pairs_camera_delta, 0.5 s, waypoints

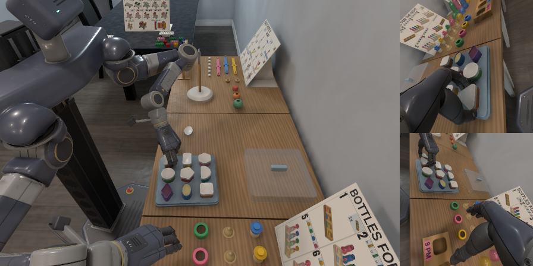R -116 274 510, 2 73 68, 68 -51 53, 96, tips 15 -12 123, 21 106 124, 4 106 125, -13 107 122, -28 104 102. L -129 101 933, 2 74 68, -53 -57 63, 51, tips 14 -12 124, 23 -78 125, 6 -78 125, -10 -43 56, -22 -42 51. Camera 759, -2 -73 -68

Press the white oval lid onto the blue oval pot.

R: position x=+0 y=+0 z=+0 rotation rx=-0.1 ry=+0.0 rz=+0.0 | L: position x=+0 y=+1 z=+1 rotation rx=+0.1 ry=-0.1 rz=+0.0 grip=+6 thumb thumb_x=+0 thumb_y=+2 thumb_z=+0 index index_x=+0 index_y=-4 index_z=+0 middle middle_x=+0 middle_y=-4 middle_z=+0 ring ring_x=+0 ring_y=+2 ring_z=+6 little little_x=+0 little_y=+1 little_z=+3
